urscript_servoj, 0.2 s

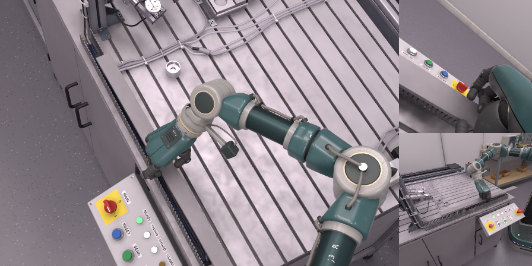R joints 66 102 -78 86 133 -66 -74, 369 -520 58, -1 3 -100, 69 73 2, 18, tips 17 23 106, 17 68 107, 6 45 64, -10 42 58, -22 41 52. Torso joints 579. Camera 215 21 1366, 8 -44 -89, -95 -29 6
servoj([1.1550, 1.7873, -1.3688, 1.5066, 2.3268, -1.1439, -1.2962])
rq_move(207)
set_thumb([0.017, 0.023, 0.106])
set_index([0.017, 0.068, 0.107])
set_middle([0.006, 0.045, 0.064])
set_ring([-0.010, 0.042, 0.058])
set_little([-0.022, 0.041, 0.052])
set_torso([0.579])

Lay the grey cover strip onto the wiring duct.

servoj([1.1558, 1.7484, -1.3501, 1.4647, 2.3099, -1.1470, -1.2773])
rq_move(218)
set_thumb([0.017, 0.025, 0.105])
set_index([0.017, 0.064, 0.106])
set_ring([-0.010, 0.041, 0.058])
set_little([-0.022, 0.042, 0.052])
